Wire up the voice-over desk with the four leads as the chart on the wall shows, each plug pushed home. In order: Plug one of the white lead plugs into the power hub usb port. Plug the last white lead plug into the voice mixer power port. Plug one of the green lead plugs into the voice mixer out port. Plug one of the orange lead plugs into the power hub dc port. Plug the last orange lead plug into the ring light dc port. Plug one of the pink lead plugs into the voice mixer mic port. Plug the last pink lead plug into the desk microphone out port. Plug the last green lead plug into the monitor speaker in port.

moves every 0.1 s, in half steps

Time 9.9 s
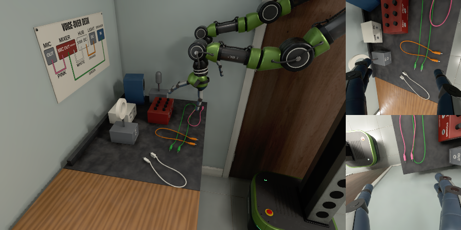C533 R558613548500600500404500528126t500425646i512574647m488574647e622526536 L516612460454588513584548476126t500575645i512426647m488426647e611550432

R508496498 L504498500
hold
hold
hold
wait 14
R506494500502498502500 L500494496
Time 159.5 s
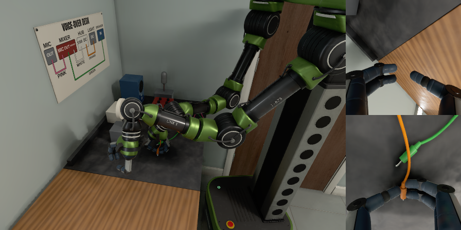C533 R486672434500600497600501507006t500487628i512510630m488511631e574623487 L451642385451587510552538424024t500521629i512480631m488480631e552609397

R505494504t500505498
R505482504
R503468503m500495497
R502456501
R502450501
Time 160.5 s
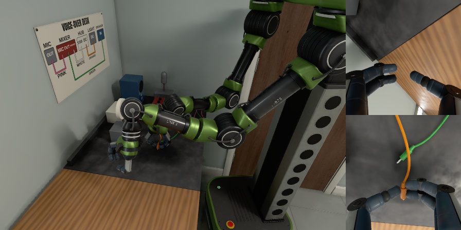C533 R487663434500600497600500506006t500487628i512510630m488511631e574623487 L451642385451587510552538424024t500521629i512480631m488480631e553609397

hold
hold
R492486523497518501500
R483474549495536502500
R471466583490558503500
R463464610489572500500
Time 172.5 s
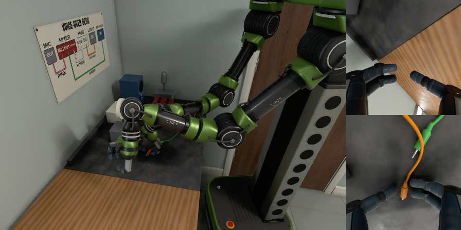C533 R475672433499600496597500476025t500478630i512521631m488521631e564616480 L451641385451586510553539424024t500521629i512480631m488480631e552609397

R502462501t500501500
R502458501
R502466501
hold
hold
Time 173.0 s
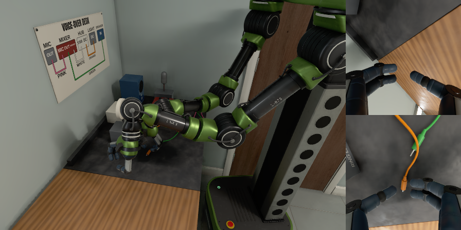C533 R475665433499600496597500476024t500479630i512521631m488520631e564616480 L451641385451586510553539424024t500521629i512480631m488480631e552609397

hold
hold
R504506501510520497500
R504514499515536495500t500503499i500498499m500498499
R504524499517540495500t500502500i500497500m500498500
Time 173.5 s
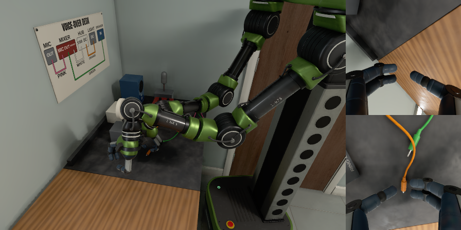C533 R476666433501600501594499466022t500480629i512520631m488519630e562615478 L451641385451586510553539424024t500521629i512480631m488480631e552609397

R504530499512530496500t500502499i500498499m500498499
R504536501t500501500i500498500m500499500
R504536501t500502499i500499499m500499499
R501526503t500503500i500497500m500497500
Rt500504500i500495500m500496500
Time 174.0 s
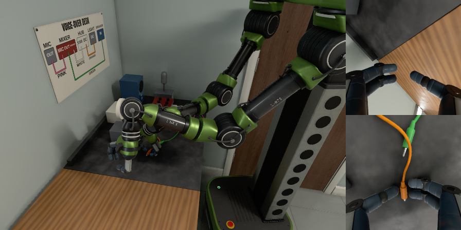C533 R476672433502600505590500456016t500484628i512517630m488516630e559611475 L451641385451586510553539424024t500521629i512480631m488480631e552609397

Rt500503501m500496500
Rt500503501i500495500m500496500
Rt500503501i500495500m500496500
Rt500503502m500496501
Rt500499501i500500499m500500501
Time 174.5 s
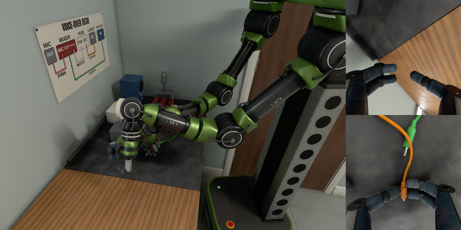C533 R476672433502600505590500456007t500487629i512511631m488512631e559611475 L451641385451586510553539424024t500521629i512480631m488480631e552609397

Rt500501499i500498498m500499499
Rt500503498i500497498m500497498
Rt500504498i500496498m500497498
hold
hold
R506496502
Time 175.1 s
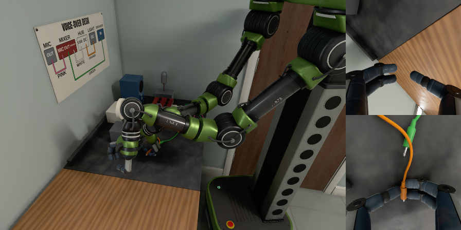C533 R476672433502600505590500456006t500488627i512511630m488512629e559611475 L451641385451586510553539424024t500521629i512480631m488480631e552609397

R506486502
R504474501
R501458503
R501446503
R501442503
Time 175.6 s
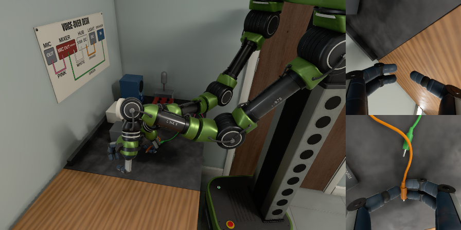C533 R476667433503600505590500456006t500488628i512511630m488512630e560612475 L451641385451586510553539424024t500521629i512480631m488480631e552609397

R501454503
hold
hold
hold
hold
hold
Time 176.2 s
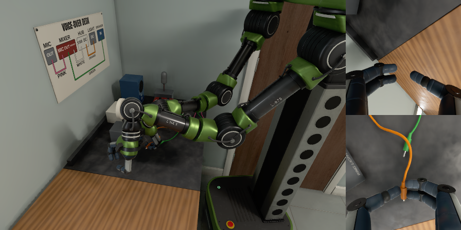C533 R476662433503600505590500456006t500488628i512511630m488512630e559611475 L451641385451586510553539424024t500521629i512480631m488480631e552609397

R512496538497516503500
R521494573494532506500
R529492605491546507500
R527490616488552509500
R518488612491556507500
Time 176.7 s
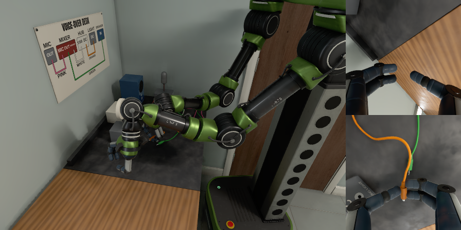C533 R480661447499600499578501437006t500488628i512511630m488512630e565617482 L451641385451586510553539424024t500521629i512480631m488480631e552609397

R504486603492560506500
R490482594496564505500
R478480588499566504500
R471478583499568504500
R468478580499570502500
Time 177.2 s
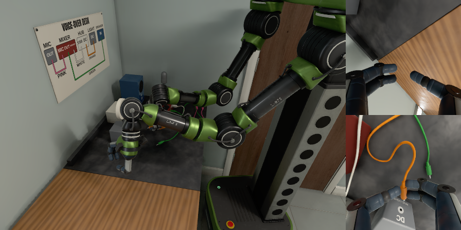C533 R477658465495600497544500410006t500488628i512511630m488512629e564619488 L451641385451586510553539424024t500521629i512480631m488480631e552609397

R466478579499570502500
R462480578501570503500
R453484574501566504500
R441488570501562504500
R432494565500558506500
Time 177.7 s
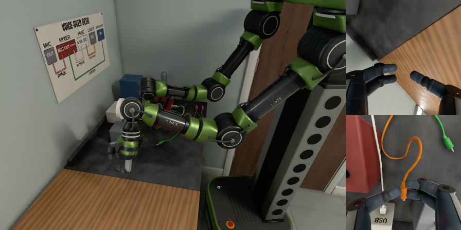C533 R468655479492600500501500400006t500488628i512511630m488512629e554614491 L451641385451586510553539424024t500521629i512480631m488480631e552609397

R429498564500552506500
R436506562498544506500
R446510564496532505500
R458514564492522504500
R470516568490514505500
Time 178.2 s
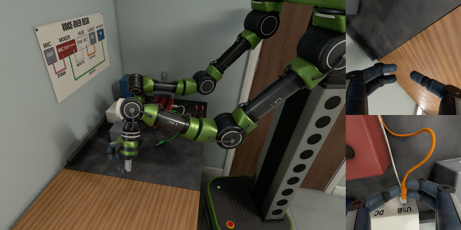C533 R456657492489599500476497403006t500488628i512511630m488512629e543606494 L451641385451586510553539424024t500521629i512480631m488480631e553609397

R480514569488506504500
R491512573485498505500
R498512571485492505500
R503514569485486505500
R503522556487480506500
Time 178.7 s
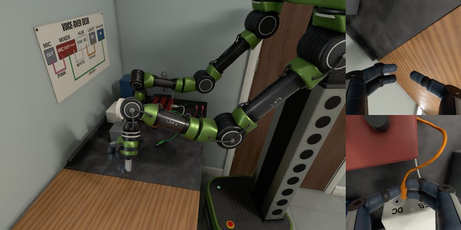C533 R455660505486599490478488403006t500488628i512511630m488512629e544608502 L451641385451586510553539424024t500521629i512480631m488480631e553609397

R504526542490476505500
R504522525492480504500t500504498
R504512512
hold
hold
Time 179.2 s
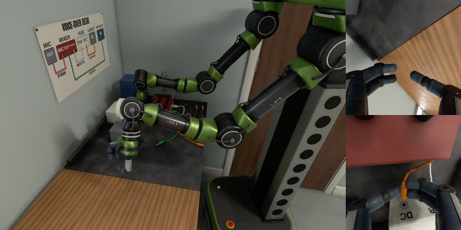C533 R455663509486598485489483402006t500488628i512511630m488512629e547611506 L451641385451586510553539424024t500521629i512480631m488480631e552609397

hold
R493496502500504500500
R486494504501506503500
R482496504
R486500504
R489502502
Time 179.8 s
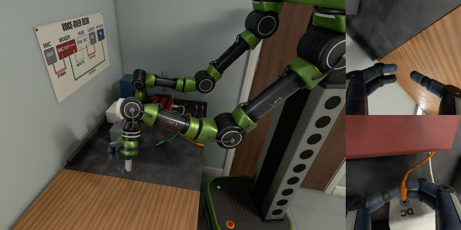C533 R452663510485598486486483402006t500488628i512511630m488512629e545609506 L451641385451586510553539424024t500521629i512480631m488480631e552609397

R493504502
R494502500
R494500500
hold
hold
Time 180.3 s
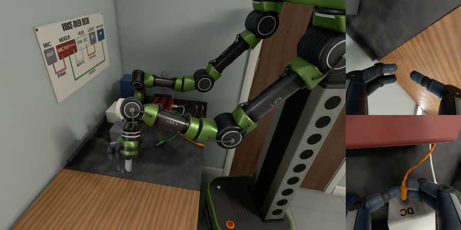C533 R451664510484598486486483402006t500488628i512511630m488512629e544608506 L451641385451586510553539424024t500521629i512480631m488480631e553609397

hold
R502496501
hold
hold
R497498501t500508496i500494498m500494498
R493498502t500511493i500491496m500492496
